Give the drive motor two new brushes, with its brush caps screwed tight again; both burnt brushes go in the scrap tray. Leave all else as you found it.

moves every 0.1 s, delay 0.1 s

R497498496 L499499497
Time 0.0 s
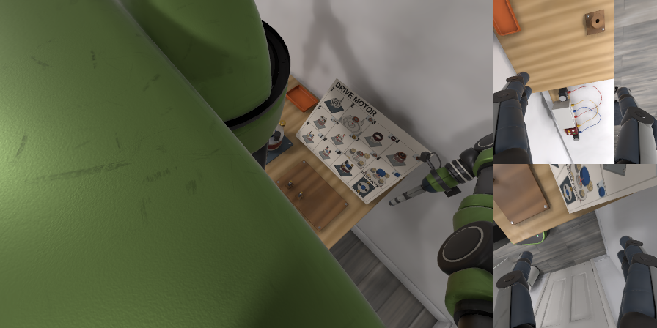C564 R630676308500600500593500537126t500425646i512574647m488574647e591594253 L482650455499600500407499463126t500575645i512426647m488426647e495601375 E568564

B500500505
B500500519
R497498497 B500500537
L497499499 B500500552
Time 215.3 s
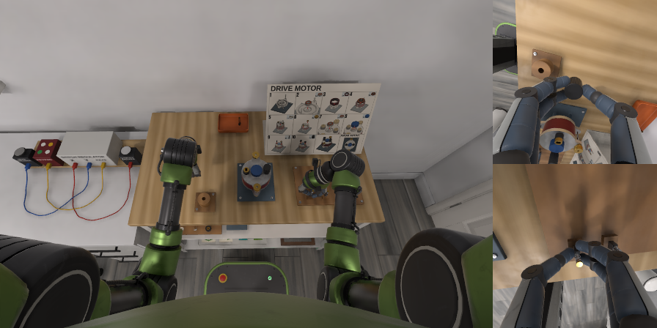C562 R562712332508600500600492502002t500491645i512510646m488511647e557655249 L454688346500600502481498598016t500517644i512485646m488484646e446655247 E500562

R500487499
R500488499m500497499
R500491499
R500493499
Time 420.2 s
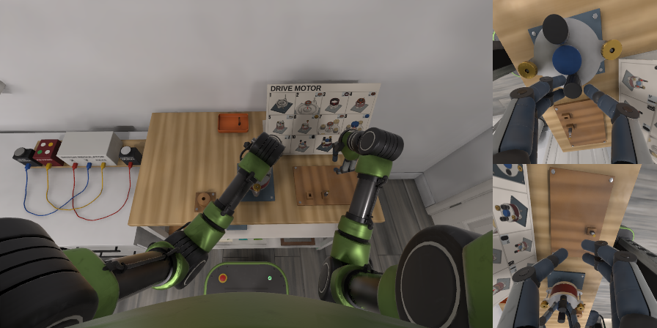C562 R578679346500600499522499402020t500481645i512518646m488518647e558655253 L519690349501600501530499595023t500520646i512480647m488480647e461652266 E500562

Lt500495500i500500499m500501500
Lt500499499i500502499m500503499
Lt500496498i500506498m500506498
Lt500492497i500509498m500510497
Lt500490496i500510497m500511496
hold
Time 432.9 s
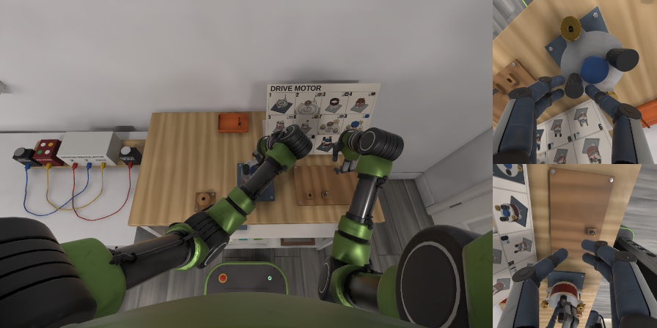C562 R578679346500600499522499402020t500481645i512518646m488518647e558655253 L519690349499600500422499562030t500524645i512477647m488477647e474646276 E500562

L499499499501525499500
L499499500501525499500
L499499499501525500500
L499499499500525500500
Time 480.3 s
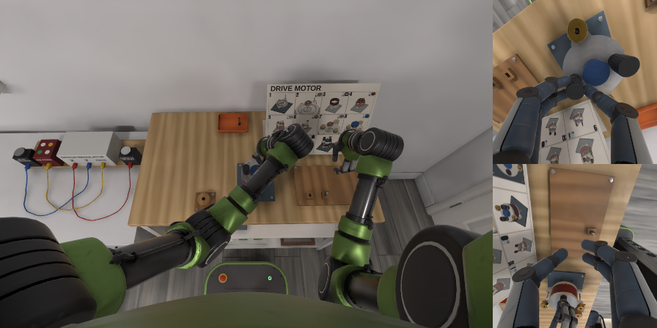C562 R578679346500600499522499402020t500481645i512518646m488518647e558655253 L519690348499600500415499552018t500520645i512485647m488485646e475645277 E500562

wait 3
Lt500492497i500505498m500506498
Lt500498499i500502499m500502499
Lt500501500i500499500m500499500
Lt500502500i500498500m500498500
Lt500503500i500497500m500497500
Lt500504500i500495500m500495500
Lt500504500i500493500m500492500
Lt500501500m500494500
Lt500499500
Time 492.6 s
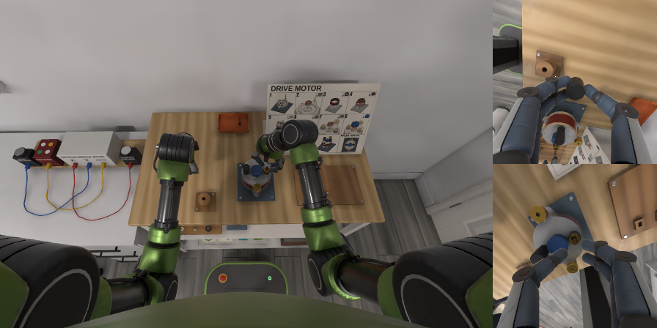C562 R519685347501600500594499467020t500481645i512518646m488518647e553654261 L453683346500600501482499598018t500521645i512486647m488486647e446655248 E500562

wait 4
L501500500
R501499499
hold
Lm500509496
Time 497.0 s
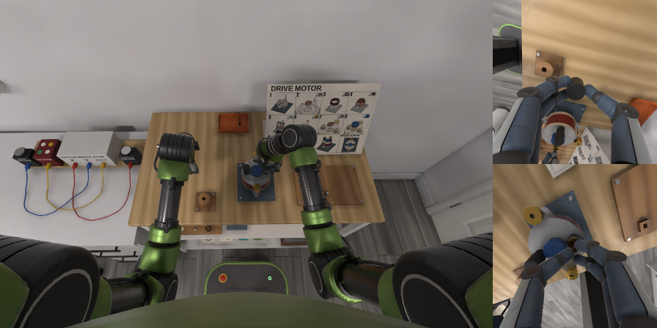C562 R519689347500600500594500467000t500491645i512508647m488504645e554654260 L453683346500600501481499598018t500521645i512486647m488486646e446655248 E500562

R500485499
R500483499
R500483498
R500484498
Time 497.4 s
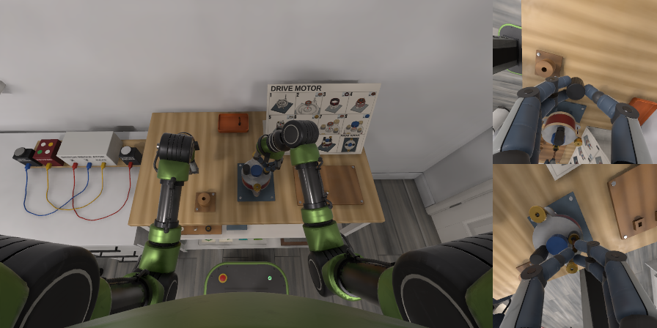C562 R519684347501600500594500467000t500491645i512508647m488504645e553654261 L453683346500600501481499598018t500521645i512486647m488486646e446655248 E500562

R500486498
R500488499
R499491502501500500500
R497492506502499500500
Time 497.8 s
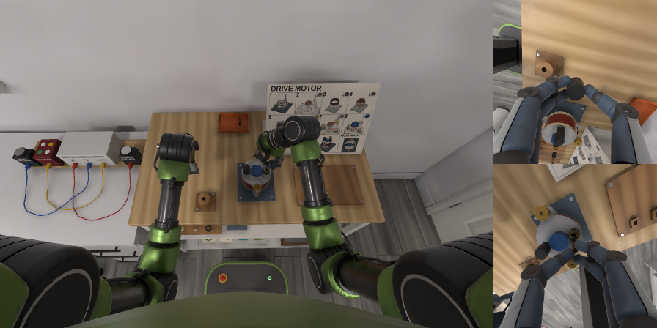C562 R519679347500600500594500467000t500491645i512508647m488504645e553654263 L453683346500600501481499598018t500521645i512486647m488486646e446655248 E500562

R492493513503499500500
R487493522505498500500
R478495531508497500500 L500499499
R470497537510496500500
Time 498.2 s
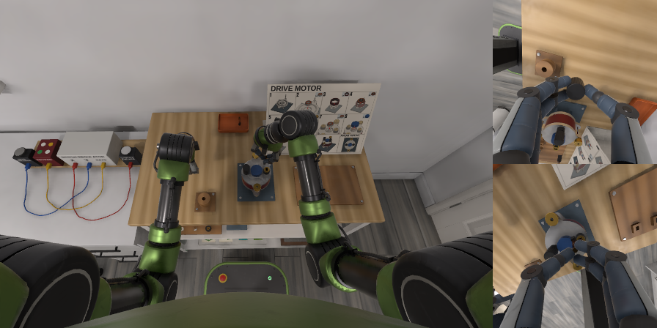C562 R516678352501600504595501469000t500491645i512508647m488504645e552653266 L453683346500600501481499598018t500521645i512486647m488486646e446655248 E500562

R465499541511495500500
R463500542512495499500
R463502544513496499500
R464504545514496500500
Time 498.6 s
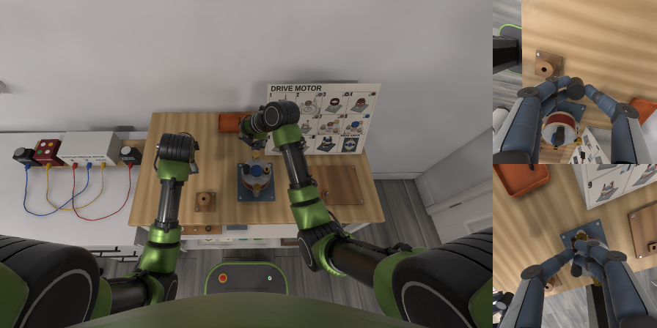C562 R503678368501598518597504474000t500491645i512508647m488504645e547650276 L453683346500600501481499598018t500521645i512486647m488486646e446655248 E500562

R465507546514496500500
R467511545515496500500
R470514546515497499500
R472517546515497499500
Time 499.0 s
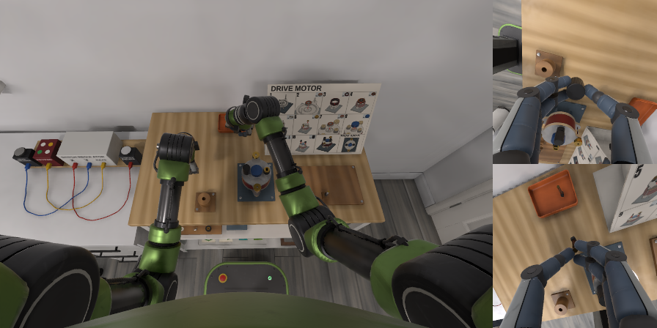C562 R493680382500595531598506479000t500491645i512508647m488504645e543647282 L453683346500600501481499598018t500521645i512486647m488486646e446655248 E500562

R475520546515497499500
R478523546515497500500
R482528545514498500500
R486532543512498500500
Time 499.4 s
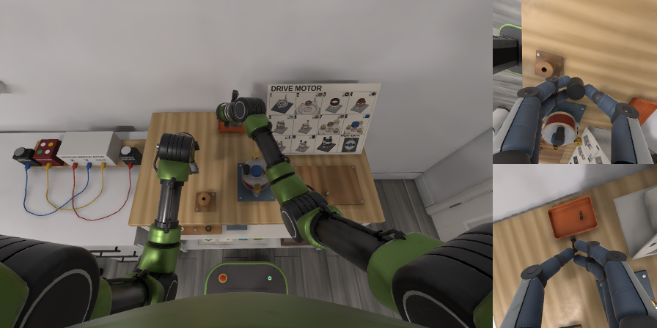C562 R484689400500588547598509484000t500491645i512508647m488504645e537641292 L453683346500600501481499598018t500521645i512486647m488486646e446655248 E500562

R490538540511498499500
R494542536509498500500 Lm500508498
R497541528507499500500
R500536519
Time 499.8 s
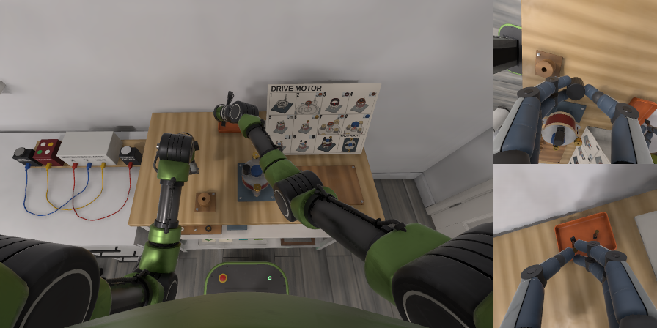C562 R480700412499583556599509487000t500491645i512508647m488504645e533635300 L453683346500600501481499598018t500521645i512486647m488486646e446655248 E500562

R501527510t500503499i500493497m500499500
R502518504501501500500
R503509501
hold
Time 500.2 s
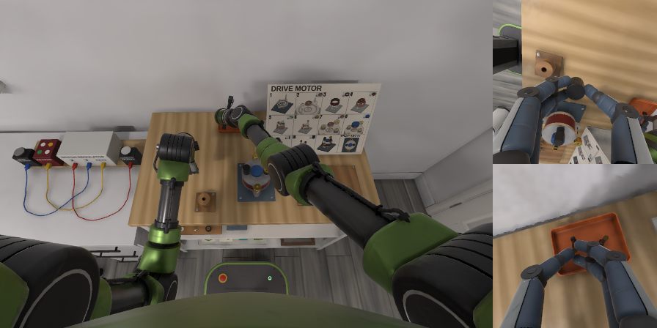C562 R480710416500582558599510487000t500491645i512508647m488503645e528621313 L453683346500600501481499598018t500521645i512486647m488486647e446655247 E500562

hold
hold
hold
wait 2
Rt500502499i500495498
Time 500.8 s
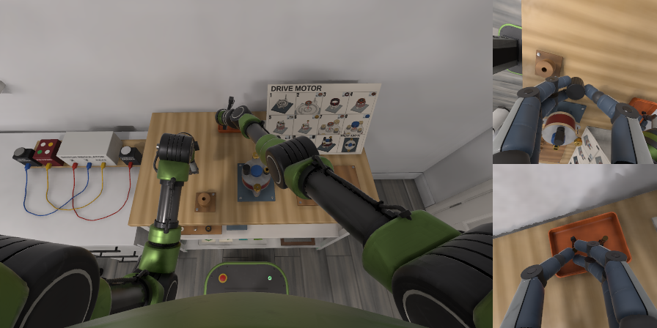C562 R480710417500582558599510487000t500491645i512508647m488503645e527619315 L453683346500600501481499598018t500521645i512486647m488486647e446655248 E500562

Rt500501500i500498499
Rt500499500i500501500m500501500
Rt500498500i500502500m500503500
Rt500496500i500503500m500504500
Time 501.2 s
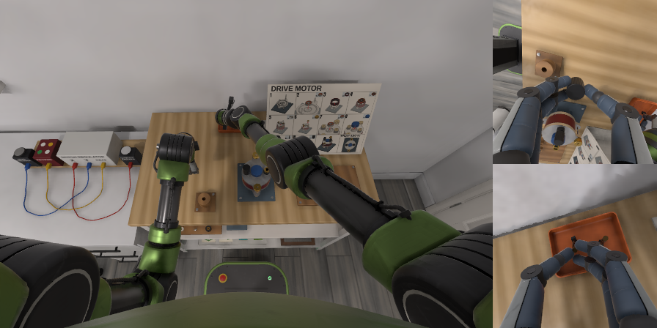C562 R480710417500582558599510487000t500490645i512509647m488503645e527619315 L453683346500600501481499598018t500521645i512486647m488486647e446655248 E500562

Rt500495500i500504500m500505500
Rt500493500i500507500m500509501
Rt500496500m500509502
Rt500497500i500504500
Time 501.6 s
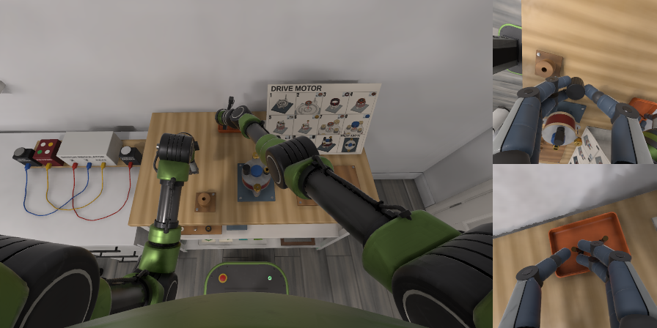C562 R480710417500582558599510487013t500483645i512515647m488512645e527619315 L453683346500600501481499598018t500521645i512486647m488486647e446655248 E500562

Rm500504501
Rm500502500
hold
Rm500501500
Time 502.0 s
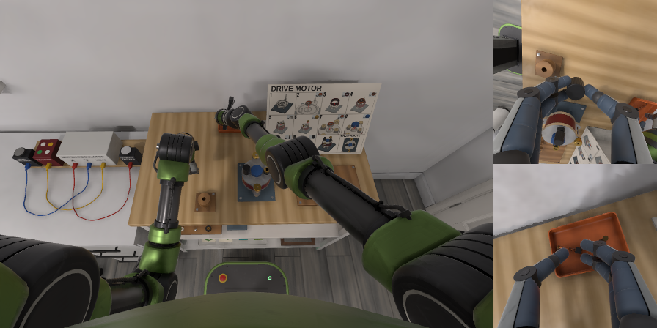C562 R480710417500582558599510487016t500482645i512517647m488515646e527619315 L453683346500600501481499598018t500521645i512486647m488486647e446655248 E500562

hold
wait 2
R500495496t500498500i500502499m500503500
R500490494
R500482489499499500500t500498500i500502500
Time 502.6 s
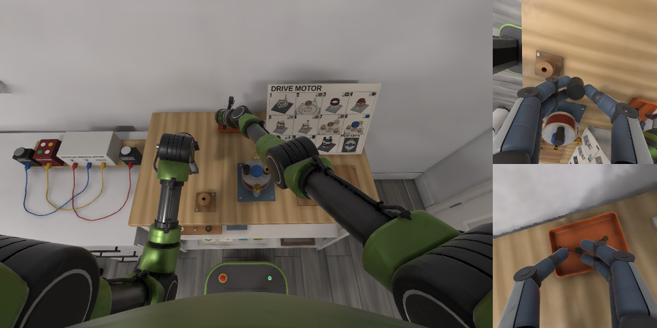C562 R480710417500582558599510487017t500482645i512517647m488516646e528620314 L453683346500600501481499598018t500521645i512486647m488486647e446655248 E500562

R501473484497499500500 Lm500509496
R504464476495500500500
R508458468493501499500
R513457462491501499500
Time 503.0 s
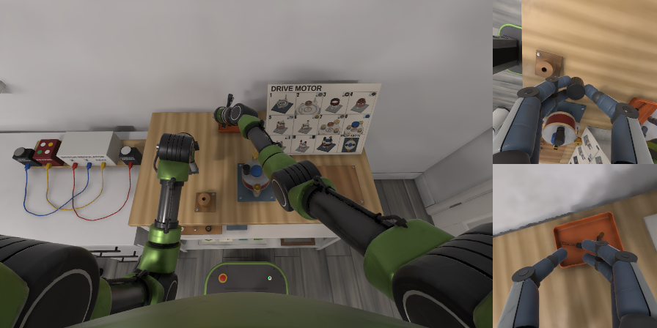C562 R480703412499583555599510487021t500480645i512519647m488519646e532632303 L453683346500600501481499598018t500521645i512486647m488486647e446655248 E500562

R517459458490501500500
R520465455488501500500
R523470453488501500500
R526475452487502501500
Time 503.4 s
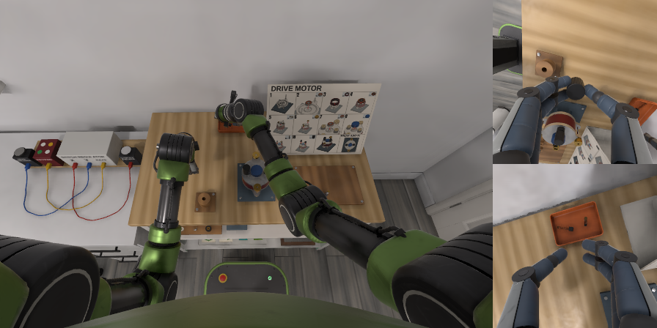C562 R486688397500590545599507485022t500480645i512519647m488519646e538643290 L453683346500600501482499598018t500521645i512486647m488486646e446655248 E500562

R530479452487503501500
R533482453487505502500
R536484454487505501500
R538488455488504501500
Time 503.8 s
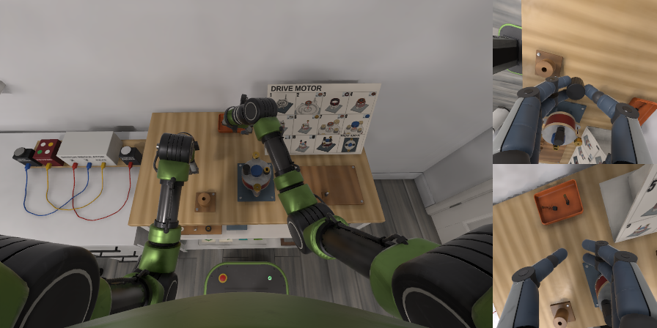C562 R496681381500595532598506480022t500480645i512519647m488519646e544648281 L453683346500600501481499598018t500521645i512486647m488486646e446655248 E500562

R540491457489503501500
R543496459490502500500
R546499462490501500500
R548502465491500500500
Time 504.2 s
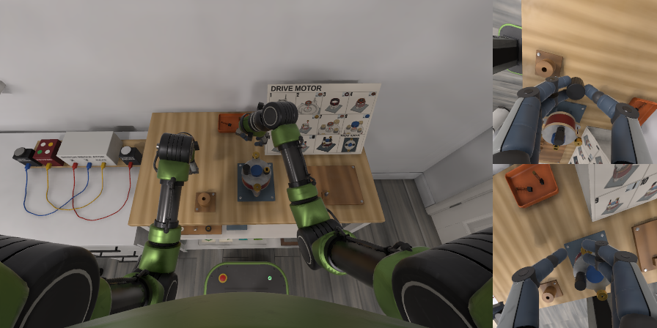C562 R509679367501598520597504476022t500480645i512519647m488519646e550652272 L453683346500600501481499598018t500521645i512486647m488486646e446655248 E500562

R550505467491500499500
R550507469492500499500
R551509470493500499500
R551510471494500498500
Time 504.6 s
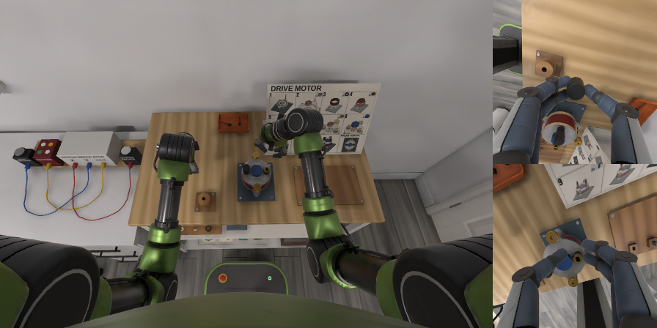C562 R526681356501599510597501475022t500480645i512519647m488519646e554654265 L453683346500600501481499598018t500521645i512486647m488486646e446655248 E500562

R552511471494500498500
R551511472495500498500
R551513472496500498500
R551513473497499498500
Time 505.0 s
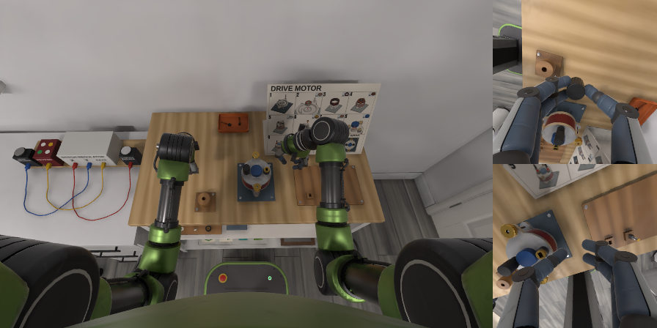C562 R543684346503600504597498475022t500480645i512519647m488519646e557655257 L453683346500600501481499598018t500521645i512486647m488486646e446655248 E500562

R553514475497497497500
R552516477497495496500
R551519479498493496500
R549524480498490496500
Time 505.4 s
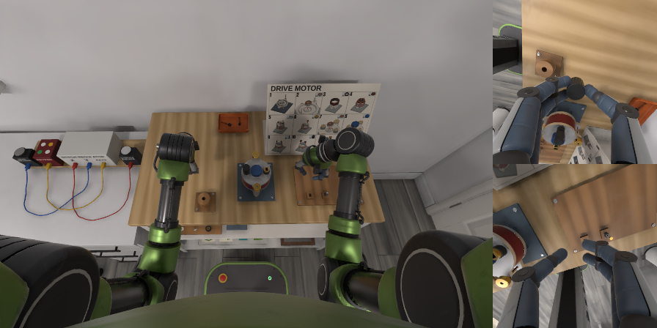C562 R558689339505600502597496478022t500480645i512519647m488519646e557655254 L453683346500600501481499598018t500521645i512486647m488486646e446655248 E500562

R546529481498487496500
R535532484498486497500
R524531488499487498500
R512525492499490499500
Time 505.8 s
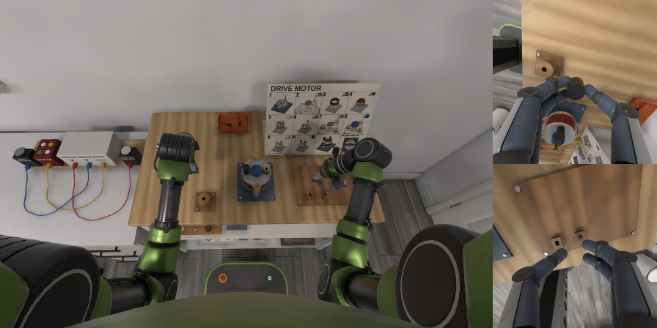C562 R575699333509600501599492493022t500480645i512519647m488519646e558655252 L453683346500600501481499598018t500521645i512486647m488486646e446655248 E500562

R506517496499493499500
R502509498
hold
R500501499500499500500
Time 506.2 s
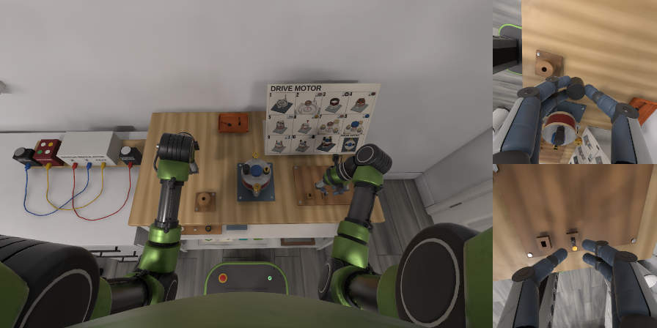C562 R577705332509600501600491501022t500480645i512519647m488519646e558655252 L453683346500600501481499598018t500521645i512486647m488486646e446655248 E500562

hold
hold
hold
R499500499t500502500i500498500m500499500
R499502499t500505498i500496498m500497499
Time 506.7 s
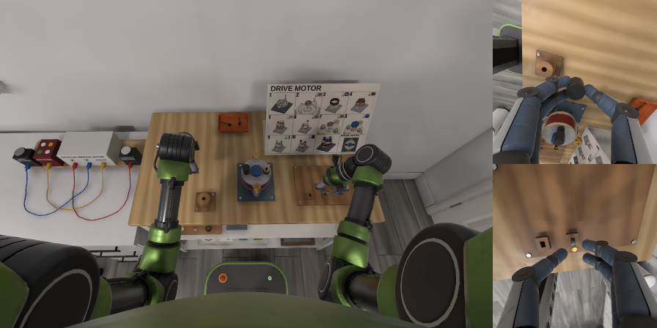C562 R578705332509600501600491502022t500480645i512519647m488519646e558655253 L453683346500600501481499598018t500521645i512486647m488486646e446655248 E500562

R499505499t500501500i500499500m500499500
R500507499t500504499i500497499m500497499
R500510499t500499501i500501501m500501501
R500511499t500503499i500498499m500498499
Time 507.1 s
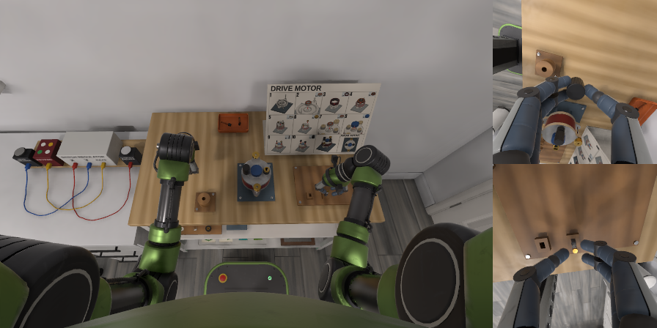C562 R577707332509600501600491502016t500483645i512516646m488517646e558655252 L453683346500600501481499598018t500521645i512486647m488486646e446655248 E500562

R500512499t500499501i500500501m500499501
R500512499t500502500i500498500m500499500
R500511500t500503499i500497499m500498499
R499510499t500499500i500500501m500500501
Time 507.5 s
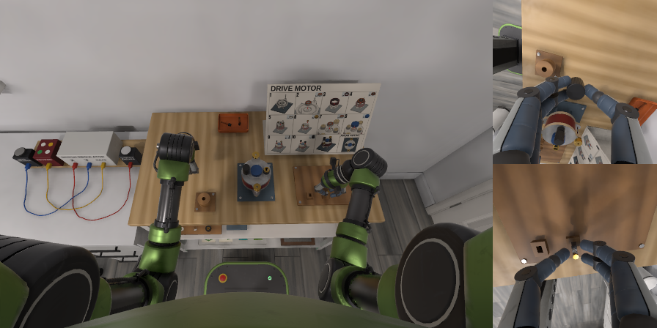C562 R578712332509600500600491502013t500485645i512515646m488516646e558655252 L453683346500600501481499598018t500521645i512486647m488486646e446655248 E500562

R499508499i500501501m500500501
R499505499t500497501i500502501m500501501
hold
hold
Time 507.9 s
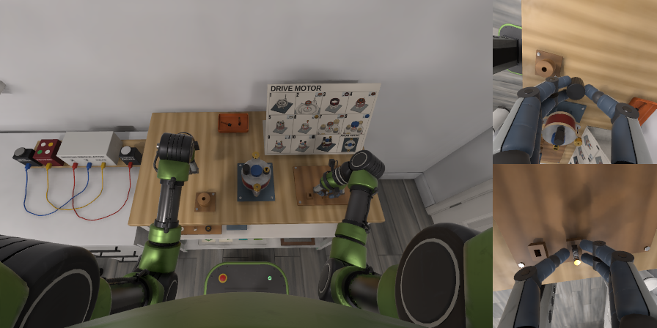C562 R577714332509600501600491501016t500483645i512516647m488516647e558655252 L453683346500600501481499598018t500521645i512486647m488486646e446655248 E500562

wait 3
Rt500504500i500494500m500495500
hold
Rt500505500m500495500
Rt500505500i500494499m500494499
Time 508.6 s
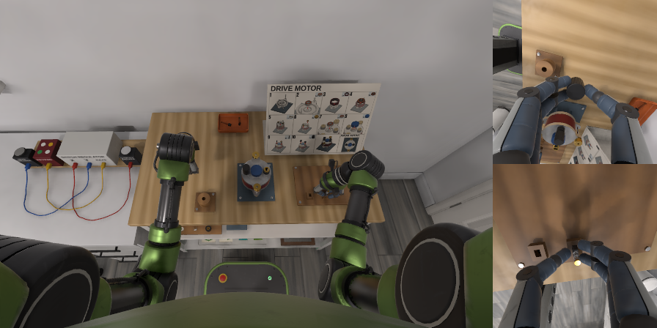C562 R577714332509600501600491501008t500487645i512511647m488512647e558655252 L453683346500600501481499598018t500521645i512486647m488486646e446655248 E500562

Rt500504500i500494500m500494500
Rt500505500i500494500
Rt500499500i500500499m500498500
Rt500503499i500497498m500499499
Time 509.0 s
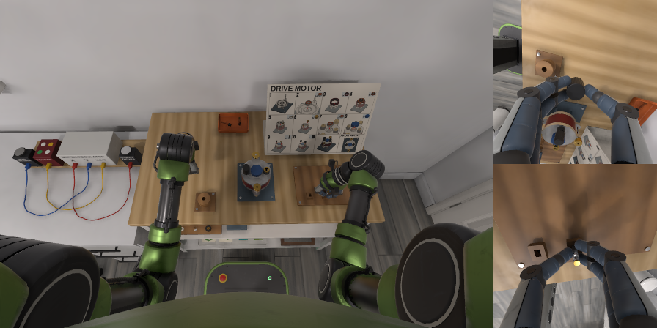C562 R577714332509600501600491501002t500489646i512508648m488508647e558655252 L453683346500600501481499598018t500521645i512486647m488486646e446655248 E500562

Rt500504498
Rt500505498i500496499m500498499
hold
hold
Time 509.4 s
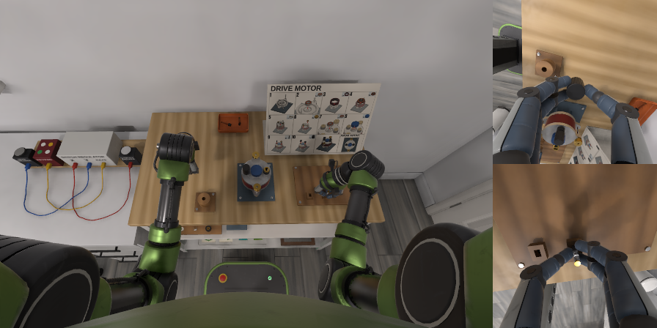C562 R577714332509600501600491501001t500490645i512509647m488508647e558655252 L453683346500600501481499598018t500521645i512486647m488486646e446655248 E500562

R500498499i500495498
R500497498
R500494498
R499492499
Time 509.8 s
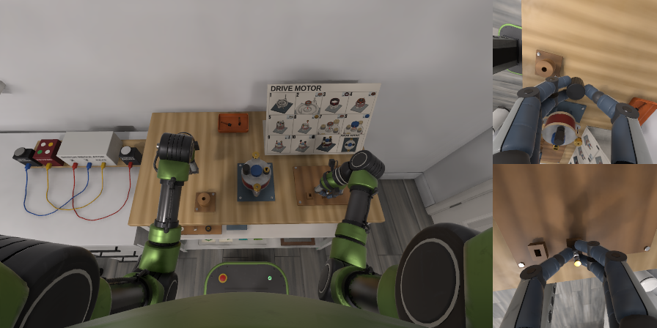C562 R577713331509600501600491502001t500490645i512508647m488507646e558655252 L453683346500600501481499598018t500521645i512486647m488486646e446655248 E500562

R499489499
R500488499
R500488499
R500489499
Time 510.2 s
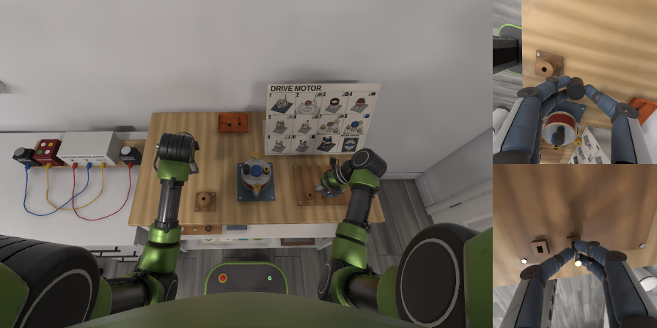C562 R577710331509600501600491501000t500490645i512508647m488507646e558655252 L453683346500600501481499598018t500521645i512486647m488486646e446655248 E500562

R500491500
R500493499
hold
hold
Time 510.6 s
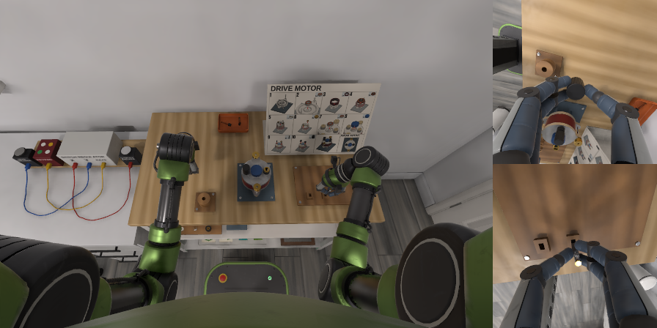C562 R577708332509600501600491502000t500490645i512508647m488507646e558655252 L453683346500600501481499598018t500521645i512486647m488486646e446655248 E500562

R499499499
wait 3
R499496499500501500500
R497492499501503500500
R493485500501506500500
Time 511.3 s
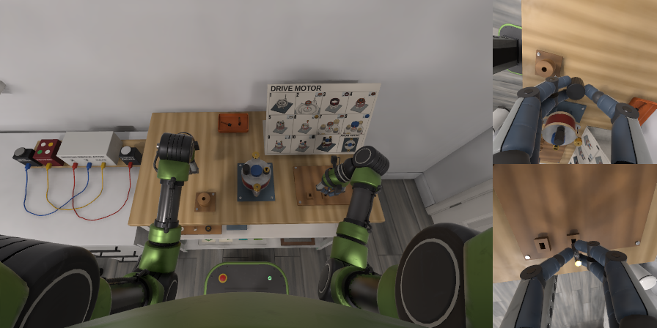C562 R577707331509600500600491501000t500490645i512508647m488507646e558655252 L453683346500600501481499598018t500521645i512486647m488486646e446655248 E500562

R489479500501509501500
R481472503501511501500
R474467505501513502500
R468467507501511501500
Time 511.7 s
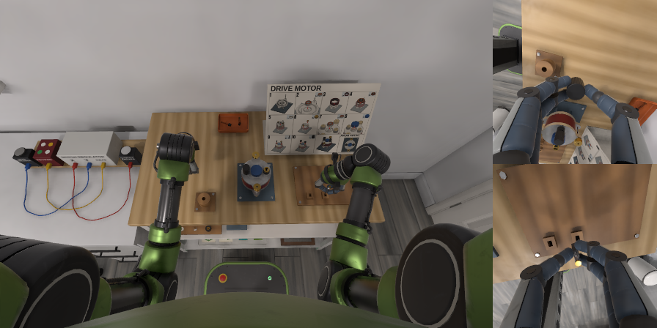C562 R574701332509600501599491492000t500490645i512508647m488507646e557655251 L453683346500600501481499598018t500521645i512486647m488486646e446655248 E500562

R463469508500509500500
R460472510499507500500
R458475512498505500500
R457480513498504500500
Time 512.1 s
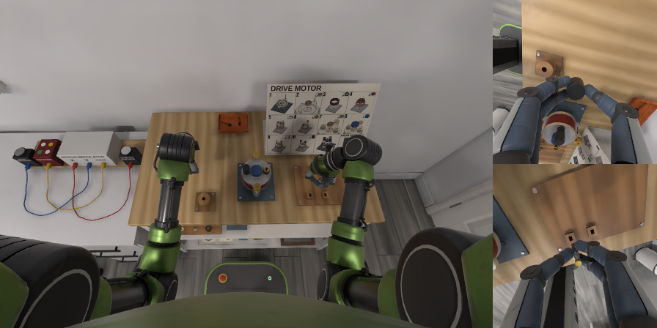C562 R562691335509600500598491481000t500490645i512508647m488507646e557655251 L453683346500600501481499598018t500521645i512486647m488486646e446655248 E500562

R456484514498503499500
R455488514
R454491514499502500500
R454494515
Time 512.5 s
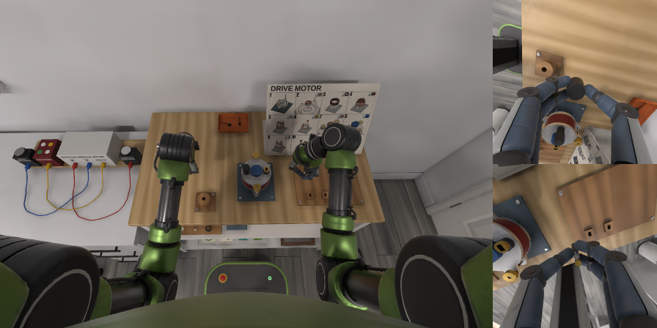C562 R548685340510599497597490477000t500490645i512508647m488507646e557655256 L453683346500600501481499598018t500521645i512486647m488486646e446655248 E500562

R454496517
R453497517
R454499515
R459502511
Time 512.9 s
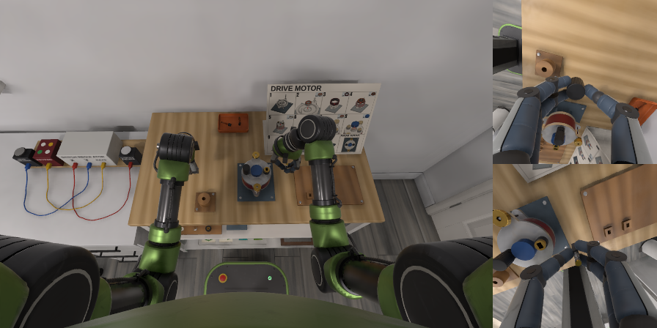C562 R531683346510599496597489476000t500490645i512508647m488507646e553654265 L453683346500600501481499598018t500521645i512486647m488486646e446655248 E500562

R466506507
R477507503
R485507501
hold
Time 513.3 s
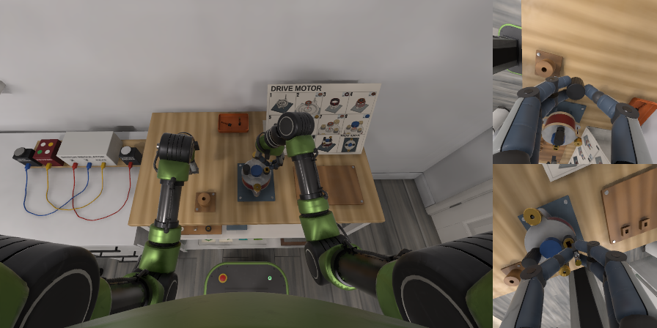C562 R520685348510599496597490476000t500490645i512508647m488507646e552653267 L453683346500600501481499598018t500521645i512486647m488486646e446655248 E500562

hold
hold
R500500499
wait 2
R500500498500499500500
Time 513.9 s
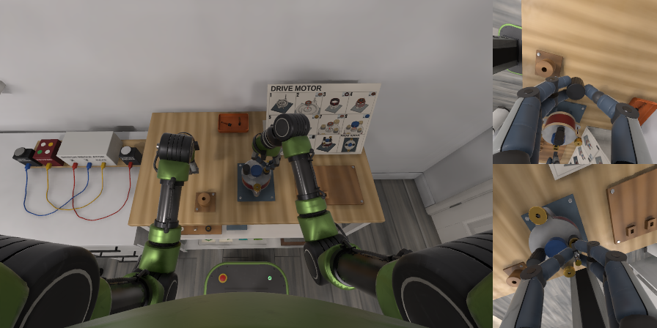C562 R519686349509599496597490476000t500490645i512508647m488507646e551653267 L453683346500600501481499598018t500521645i512486647m488486646e446655248 E500562

R501501498501499500500
R501503498501498499500
R501504498502498499500
R501504498
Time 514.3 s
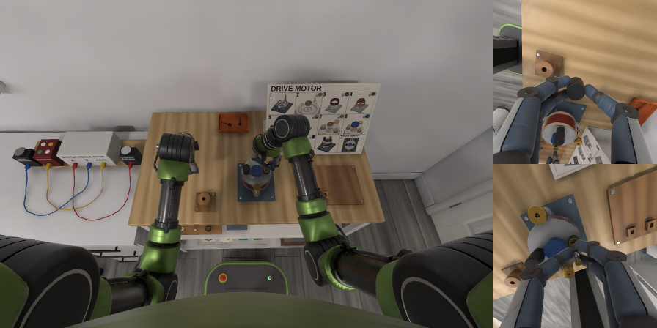C562 R519687348510599497597490478000t500490645i512508647m488507646e551653266 L453683346500600501481499598018t500521645i512486647m488486646e446655248 E500562

R501503498502499500500
R501502498501499500500
hold
R500500499
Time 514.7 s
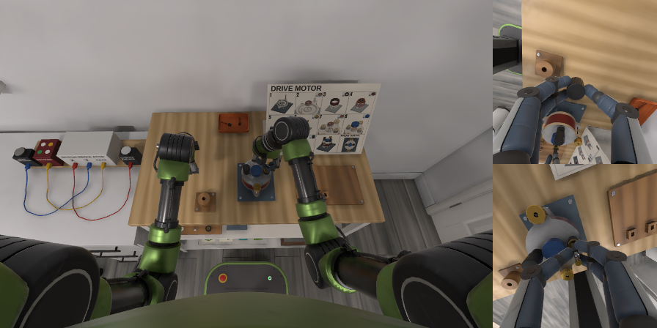C562 R519688348510599499597490479000t500490645i512508647m488507646e552653265 L453683346500600501481499598018t500521645i512486647m488486646e446655248 E500562

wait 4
R499499499
hold
hold
R500501499
